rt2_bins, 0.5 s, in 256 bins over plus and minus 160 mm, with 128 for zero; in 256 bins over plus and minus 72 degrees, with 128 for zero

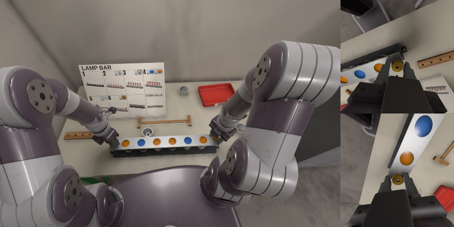R 256 -274 114, 1 0 -100, 89 45 1, 38. L 323 193 112, 0 0 -100, 63 78 0, 38. Base. Camera 11 -13 741, 55 -10 -83, -19 -98 0

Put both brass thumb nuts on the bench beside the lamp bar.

0 128 128 128 128 128 28 152 128 128 128 127 128 28 152 128 128 128
